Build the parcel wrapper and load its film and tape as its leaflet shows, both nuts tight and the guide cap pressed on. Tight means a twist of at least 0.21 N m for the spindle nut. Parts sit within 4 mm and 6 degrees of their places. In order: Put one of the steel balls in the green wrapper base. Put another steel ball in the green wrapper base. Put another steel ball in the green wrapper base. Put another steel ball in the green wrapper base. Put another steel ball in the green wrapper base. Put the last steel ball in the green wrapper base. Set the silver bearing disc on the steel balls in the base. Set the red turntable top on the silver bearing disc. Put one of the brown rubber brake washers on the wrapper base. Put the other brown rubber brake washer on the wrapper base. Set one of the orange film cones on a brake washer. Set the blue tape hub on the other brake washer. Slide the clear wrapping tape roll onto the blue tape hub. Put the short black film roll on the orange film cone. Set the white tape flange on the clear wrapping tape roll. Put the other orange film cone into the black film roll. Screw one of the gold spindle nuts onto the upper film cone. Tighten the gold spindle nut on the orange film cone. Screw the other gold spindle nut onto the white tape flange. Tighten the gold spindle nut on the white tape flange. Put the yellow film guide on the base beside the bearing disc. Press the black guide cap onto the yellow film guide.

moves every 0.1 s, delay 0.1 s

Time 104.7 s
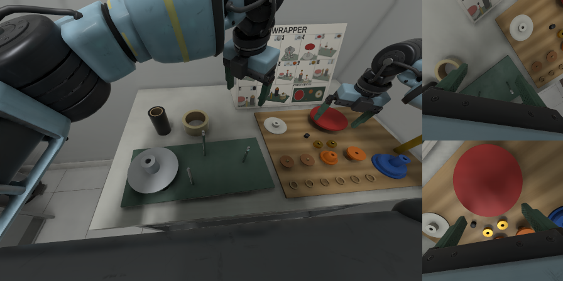C554 R614589336500600500595500467102e639540264 L528563333514598514572500431096e452524292 E495554

R476467514495508502500 L500500500
R469474518494510503487 L500501500500500500494
R466478520494510503500
R465481521494510503486 L500500500500500500495
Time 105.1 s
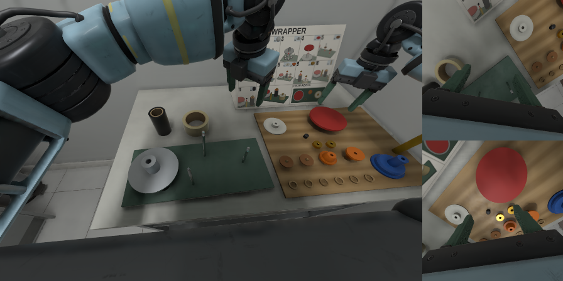C554 R603576343495600493590501456074e629536277 L528563333514598515572501431084e452524292 E495554

R464482520494510503500
R463484519493511503500e466486527 L500500500500500500494
R462487517494510503500e467484523
R460488516496507503500 L500500500500500500495
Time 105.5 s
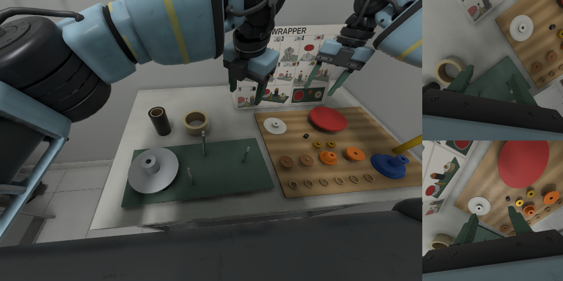C554 R587568351489598484582500443060e614530289 L528563333514598515572501431073e452524292 E495554

R458491514497506503500
R457496513497506502500 L500501500500500500494
R457497513498506502500
R457495512498505503500
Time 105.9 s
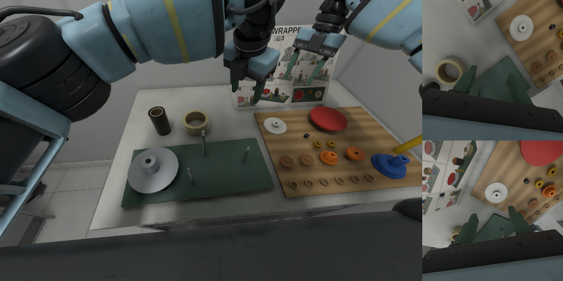C554 R569565357484597480576499435060e599528297 L528563333514598515572501431062e452524292 E495554

R464495510498504502500
R474496507498503501500
R486498504499502501500
R495499502 L501500500500500500503
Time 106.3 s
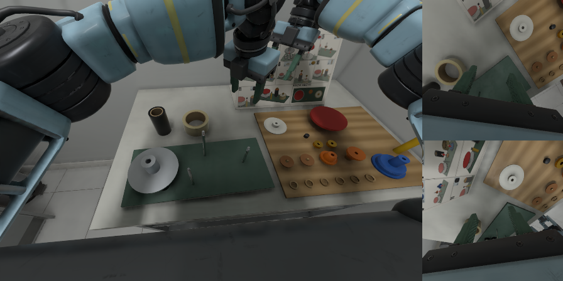C554 R555563361480595478572499431060e587527301 L528563333514598515572501431062e453524292 E495554

hold
L500500500500500500496
hold
hold
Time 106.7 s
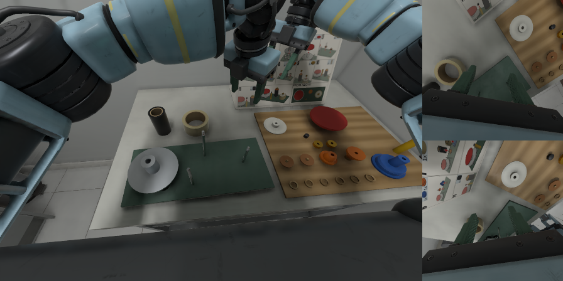C554 R554563361480595478572500431060e587527301 L528563333514598515572501431060e452524292 E495554

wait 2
B500499499
B501497498
B501494497
L501500500 B502492496
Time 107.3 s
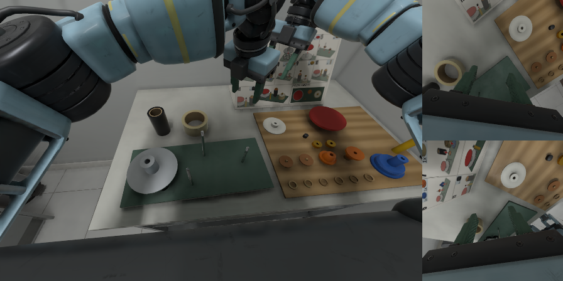C554 R554563361480595478572500431060e587527301 L528563333514598515572501431060e453524292 E495554

B502491495
B502491494
B502491494
B502492494
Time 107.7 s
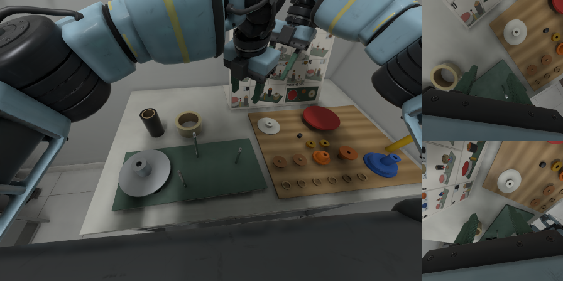C554 R554563361480595478572500431060e587527301 L528563333514598515572501431060e452524292 E495554

B502492495
B502494496
B501496498
hold
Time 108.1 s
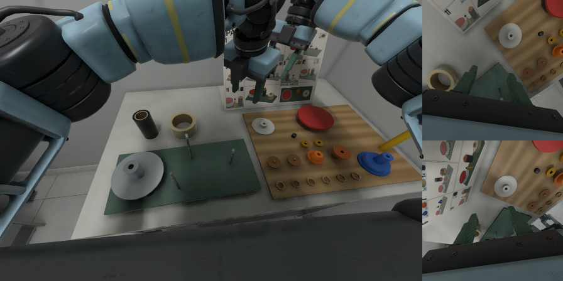C555 R554563361479595478572500431060e587527301 L528563333513598515572501431060e452524292 E495554

hold
hold
hold
hold
hold
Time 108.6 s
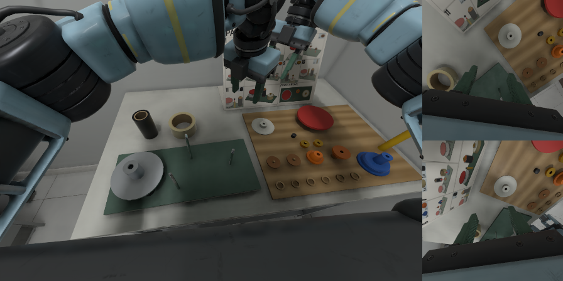C554 R554563361480595478572500431060e587527301 L528563333514598515572501431060e452524292 E495554

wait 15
B500496499
B499491498
B499485497
B498480496
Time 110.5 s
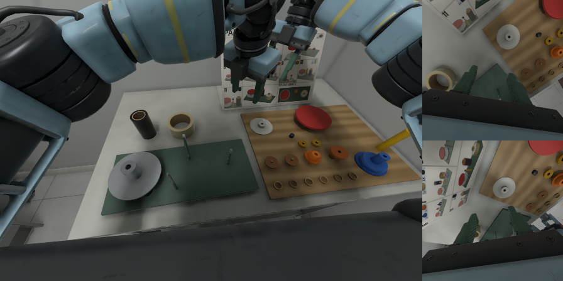C554 R554563361480595478572500431060e587527301 L528563333514598515572501431060e453524292 E495554

B498476495
B497472494
B497469493
B497466493
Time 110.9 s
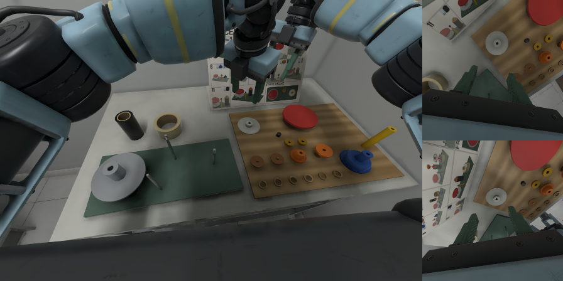C554 R554563361480595478572500431060e587527301 L528563333514598515572501431060e453524292 E495554

B497464492
B497464492
B496464492
B496465493
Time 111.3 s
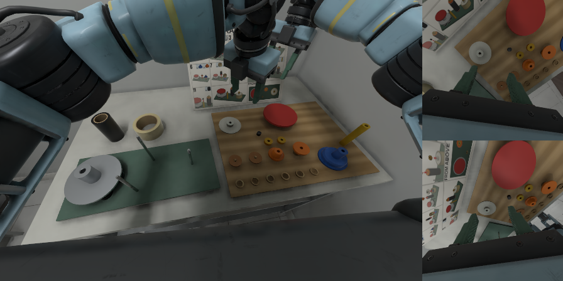C555 R554563361479595478572500431060e587527301 L528563333514598515572501431060e452524292 E495554

B497467493
B498470494
B498473494
B498477495
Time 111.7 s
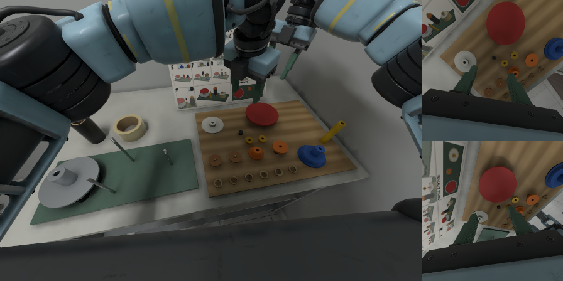C555 R554563361479595478572500431060e587527301 L528563333513598515572501431060e452524292 E495554

B498481496
B498487497
B499492498
hold
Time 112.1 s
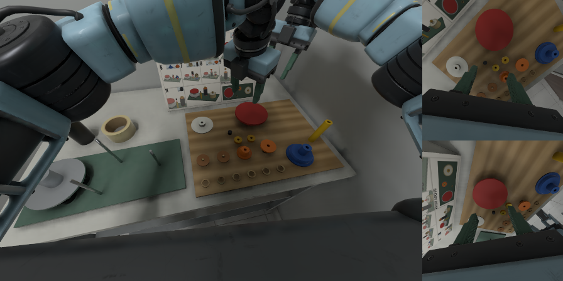C554 R554563361479595478572500431060e587527301 L528563333513598515572501431060e452524292 E495554

hold
hold
hold
hold
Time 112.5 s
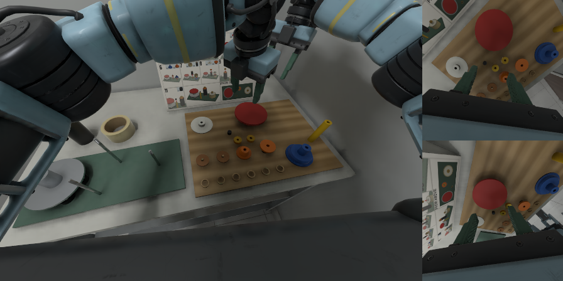C554 R554563361480595478572500431060e587527301 L528563333514598515572501431060e453524292 E495554

R501507502501500499500 L501508502501500499500
R501516504 L501516504
R501524506502500498500 L502524506502500498500
R502527507503501497500 L504529508503500497500
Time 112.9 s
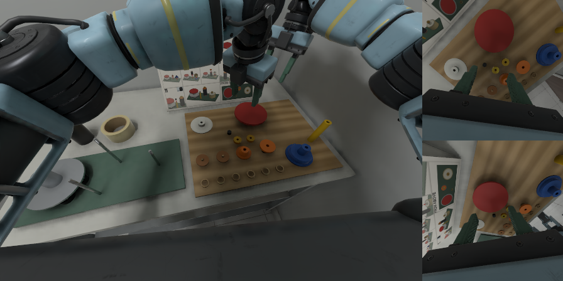C554 R555569363481596480572500431060e587530301 L528569334515597517572501431060e451528292 E495554

R503529507503501497500 L503531508503500497500
R503529507503500498500 L502530507502501497500
R503529506503500498500 L502529506502501497500
R503529506503501497500 L503529507503500497500
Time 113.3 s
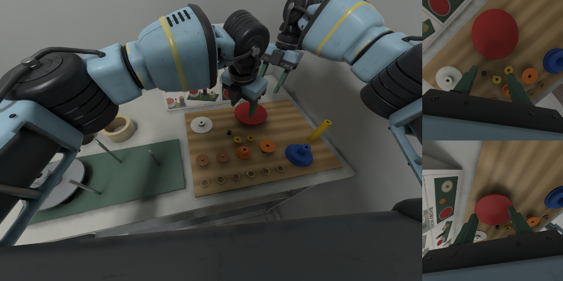C554 R556581366485598484572500430060e588535301 L530582337520596520572500430060e450536293 E495554

R503529506503501497500 L503529508503500497500
R502527506503500497500 L502529507503500497500
R501522505503500498500 L501522505
R501515503502500499500 L501514503502500499500
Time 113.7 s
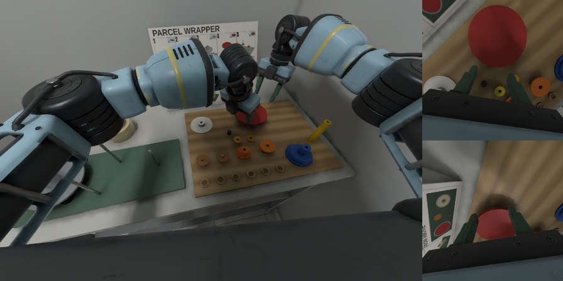C555 R557593368489599488571500430060e588540301 L531594340523594524572500430060e449542293 E495554

R501507501 L501507501501500499500
hold
hold
R500500500
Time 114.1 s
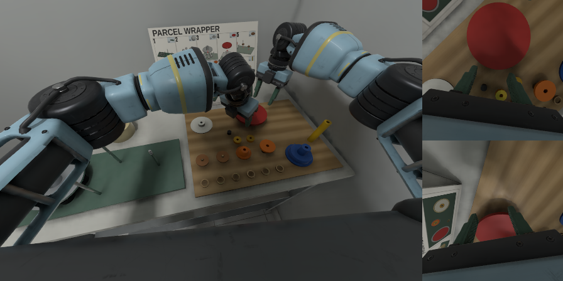C554 R557595368489599489571500430060e588541301 L531596341524594525572500430060e448544294 E495554

L500500500
R501504500 L500503501
R501508500 L500508501
R500512499 L501512501
R500514499 L501514501
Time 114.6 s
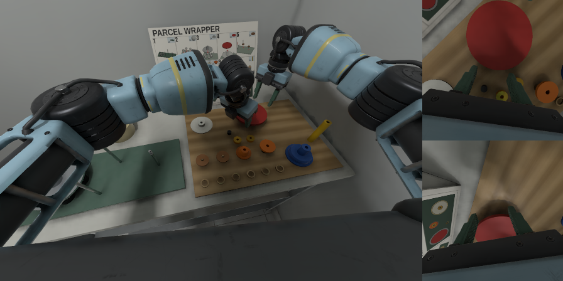C554 R557598368489599489571500430060e589543301 L531598341524594525572500430060e449545293 E495554

R499515498 L503515502
R498514497 L504514503
R498511497 L503510502
R498507498 L502507502
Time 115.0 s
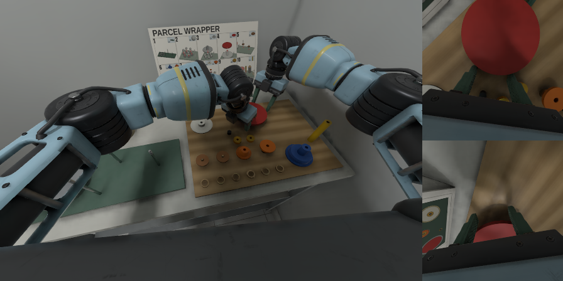C554 R556604367489599489571500430060e589546301 L532604342524594525572500430060e451548293 E495554

hold
hold
L500500500
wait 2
R499500499 L501500501
R498500498 L502500501
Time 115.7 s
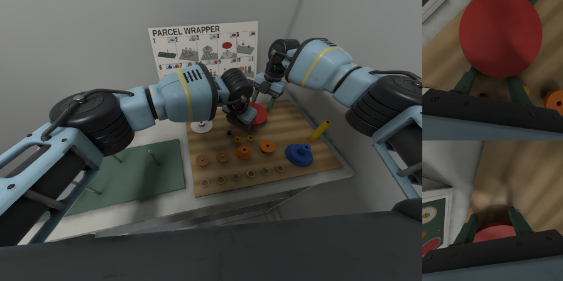C554 R556604367489599489571500430060e590546301 L532605342524594525572500430060e452549293 E495554

R498500498 L502500502
R499500498 L502500502
R498501498 L502499502
R498501498 L502499502
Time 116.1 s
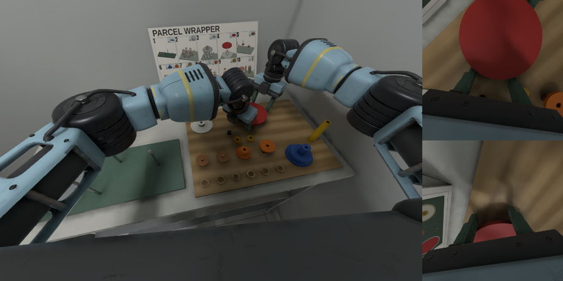C554 R555604366489599489571500430060e591546301 L533605343524594525572500430060e453549293 E495554

L503500503
R499500499
hold
R498500499500500500500
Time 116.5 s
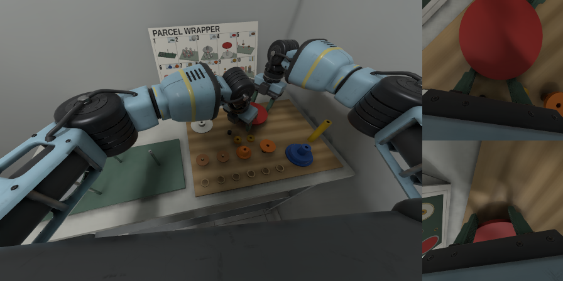C554 R555604366489599489571500430060e591546300 L533605343524594524572500430060e453549293 E495554

hold
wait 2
L502499502
R498499498
L502498502
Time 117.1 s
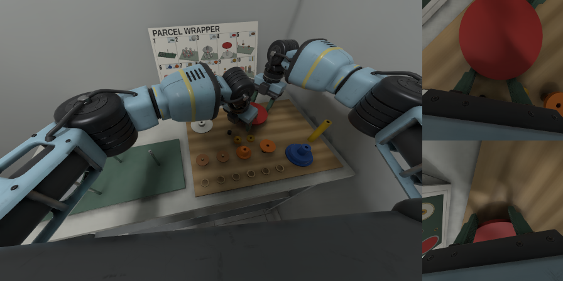C554 R555604366490599490571500430060e591546300 L533605343524594524572500430060e453549293 E495554

R498498498 L502497501
R498497498 L502495501
R498495499 L502495502
R497494499 L502494502
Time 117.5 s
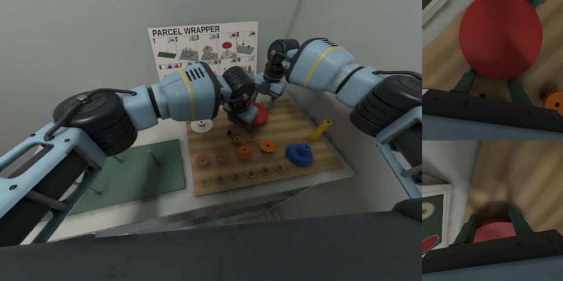C554 R555604365490599490571500430061e591545300 L533604343524594524572500430060e453548293 E495554

R498494499 L502494502
R498494498 L502493502
R498494498 L502493502
R498494498 L502494502
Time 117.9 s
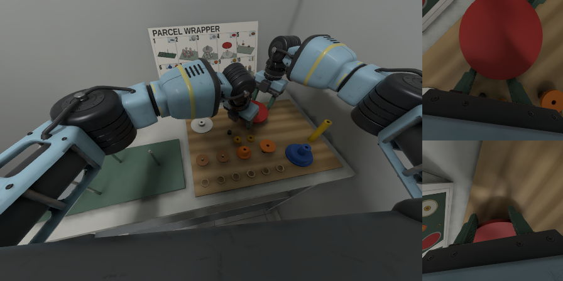C554 R555601366490599490571500430061e592544300 L533602343524594524571500430060e453547293 E495554

R497496498 L502495501
R497497498 L501496501
hold
R497499499
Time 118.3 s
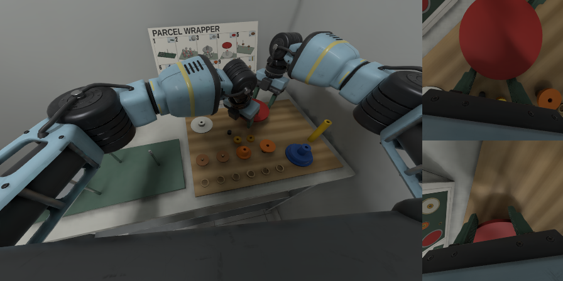C554 R555599365490599490571500430061e592544300 L533600343524594524571500430061e453546293 E495554

hold
hold
L502498501
R497493498 L502492501
R497485498 L501484501
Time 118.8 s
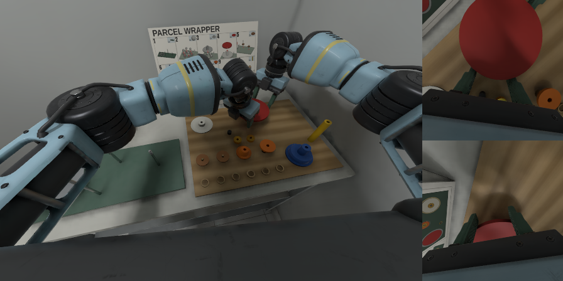C555 R555599365490599490571500430061e592543300 L533599343524594524572500430061e453545293 E495554

R496476498 L500476501
R494472497 L498472500
R489471494 L494471497
R485473492 L489473495
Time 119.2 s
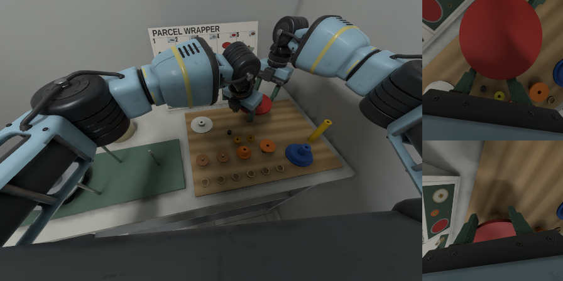C554 R553588365490599490571500430061e592538300 L532588342523594524572500430061e451540293 E495554

R480477490 L483476492
R477481489 L479481489
R476483488 L476484487
R476485488 L475486485
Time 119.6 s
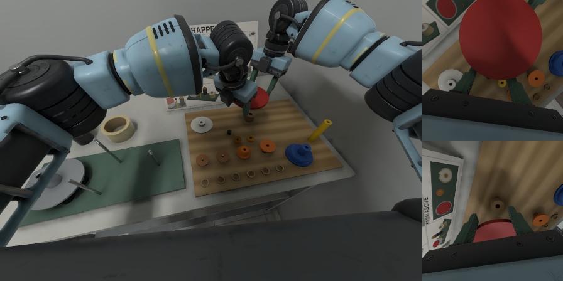C554 R545579360490599490571500430061e591534301 L523580338524594525572500430060e440535294 E495554

R477486488 L474486485
R476487488 L474487486
R474487486 L475488487
R474488484 L476489487
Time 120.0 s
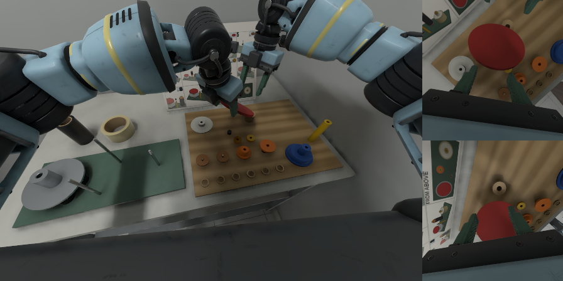C554 R534573355490599490571500430060e588532301 L512574332524594525572500430060e427533292 E495554

R474490483 L477489487
R474491483 L478491486
R474493482 L478493485
R474494481 L477494485
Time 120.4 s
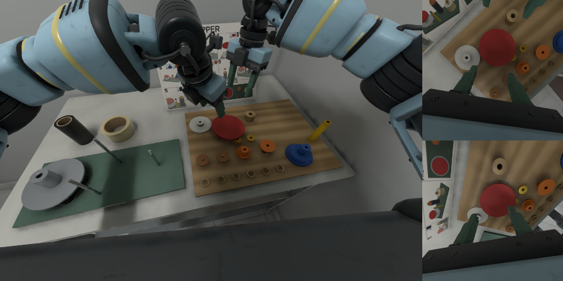C554 R523569347490599490571500430060e585530302 L502570326524594525572500430060e417531289 E495554

R474495480 L478495484
R474496480 L478497483
R474497479 L478498483
R474497479 L478498483
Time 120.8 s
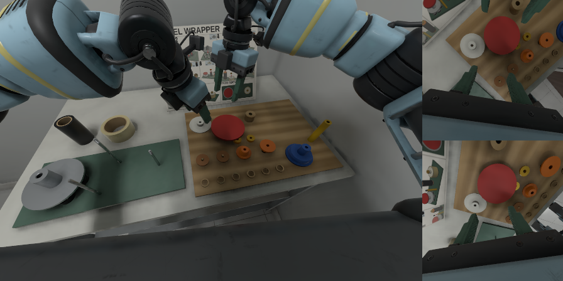C554 R512568338489599490571500430060e580529302 L493569319524594525572500430060e406531285 E495554

R475497479 L478498483
R475498479 L479498483
R475498479 L479498483
R475498479 L478498483
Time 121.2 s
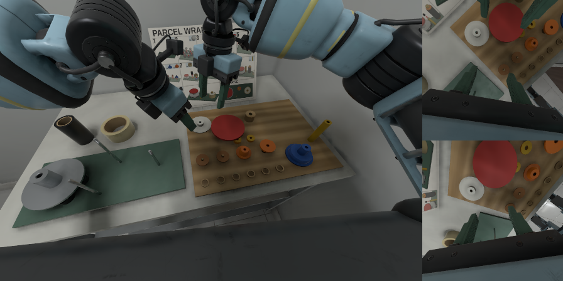C554 R501567329490599490571500430060e575529303 L483568311524594525572500430060e397531280 E495554

R475497479 L478498483
R474497479 L478498483
R474497479 L478498483
R475498479 L479497483
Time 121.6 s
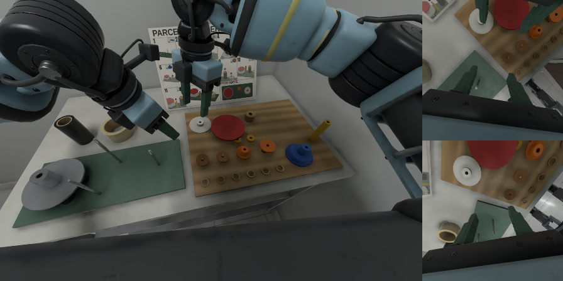C554 R490565320489599489571500430060e567528303 L474567304524594525572500430060e387532273 E495554

R475498479 L479497483
R475497479 L478498483
R474497479 L478498483
R475497480 L479498483
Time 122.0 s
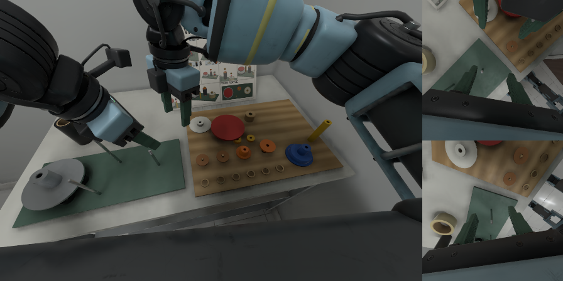C554 R479564311490599489571500430060e558526302 L464566296524594525572500430060e379532264 E495554

R480498484 L484498487
R486499489 L490498492
R493500494 L495499497
hold
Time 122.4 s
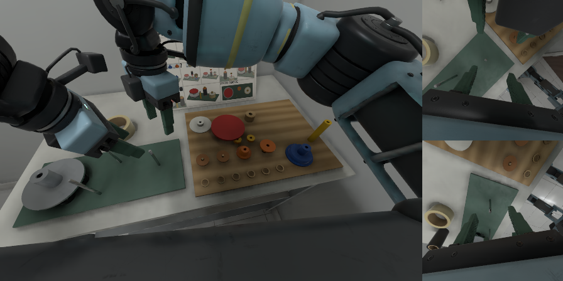C554 R472564306489599489571500430060e553525302 L459565292524594525572500430060e374533259 E495554

hold
hold
R507500506498500501500 L496500494498501502500
R515501512497500503500 L495501491496501504500
R522502518495500505500 L507504500
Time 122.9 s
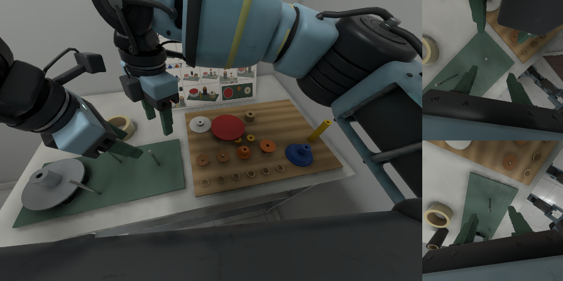C554 R474564307488599488571500430060e556527302 L458565291522595523571500430060e374532259 E495554

R526504522495500505500 L521508511
R528507525496500503500 L526510517
R529508524 L526510519
R529508523500500500500 L526510519e523500523
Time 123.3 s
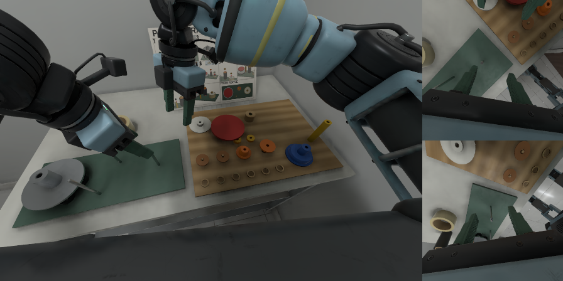C555 R485566317483597482571500430060e567531303 L466568295521596521571500430060e383533269 E495554

R530509523 L526509519
R530510522 L526508520
R530511522 L526509520
R530510522 L525509520
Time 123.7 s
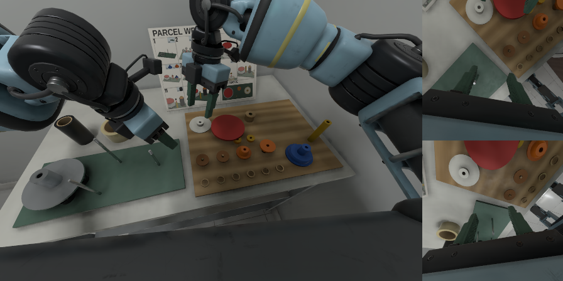C554 R498570327482597482571500430060e576534303 L478572304521596521571500430060e393534278 E495554

R530509522 L526509520
R530510522 L527509520
R530511522 L526509519
R529511522 L525510519
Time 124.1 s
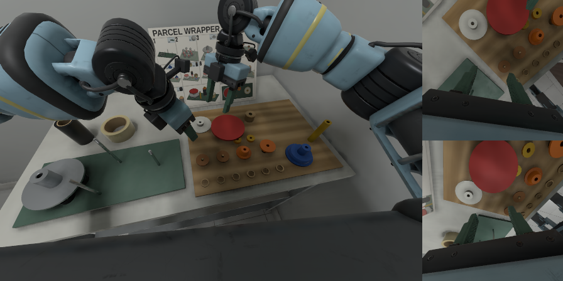C554 R511574336483597482571500430060e583537302 L489576313521596521571500430060e405536285 E495554

R527512521 L525512519
R527515520 L523516517
R526520519 L521520514
R522526517 L518524512
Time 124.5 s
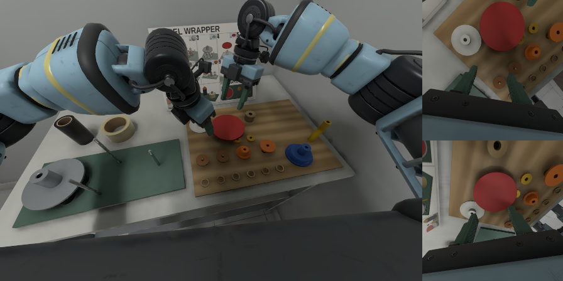C554 R523580345483597482571500430060e588540302 L499582320521596521571500430060e415540289 E495554

R518530514 L515527509
R514533510 L512530508
R510533508 L508531507
R506526505 L505524505
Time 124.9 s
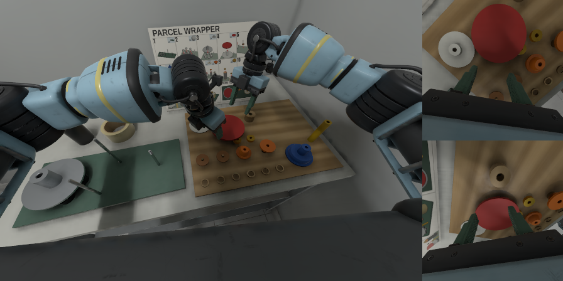C554 R531594351483597482571500430060e589546301 L506595324521596521571500430060e421546291 E495554

R504517503 L503515503
R502508501 L502507501
hold
hold
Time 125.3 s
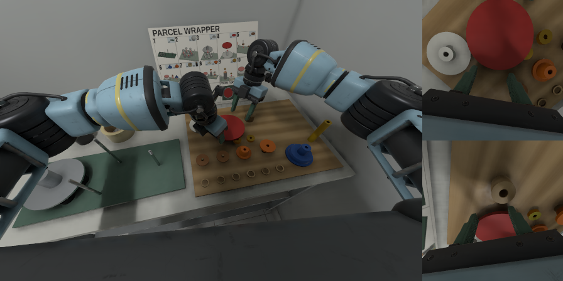C554 R532600352483597482571500430060e589549301 L507601326521595521571500430060e422549291 E495554

R500501500 L500501500
R500503500 L500503501
R500505499 L501505501
R499505499 L502505501
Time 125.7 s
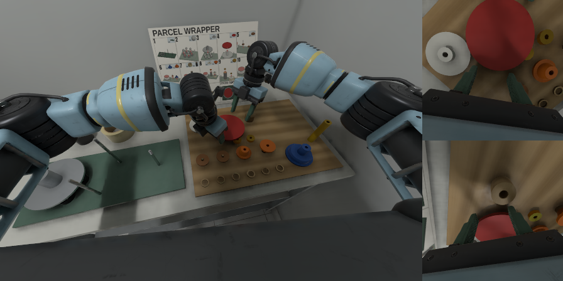C554 R532601352483597482571500430060e589549301 L507602326521595521571500430060e422549291 E495554

R499505499 L502505501
R499505499 L501505502
R499506499 L501505502
R500506499 L501505501
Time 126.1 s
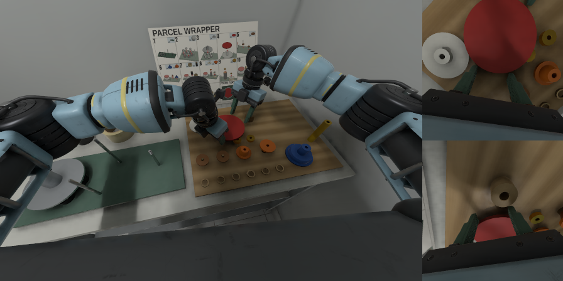C554 R532604351483597482571500430060e589550300 L508604326521595521571500430060e423550291 E495554

R500506499 L501505501
R499505499 L501505501
R499505499 L501505501500499500500
R499505499 L501505501
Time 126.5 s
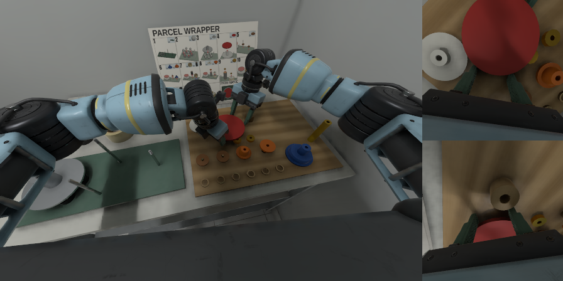C554 R531606351483597482571500430060e589552300 L508606327521595521571500430060e424552291 E495554

R499505500 L501505501
R499505500 L501504501
R500500500 L500500500
hold
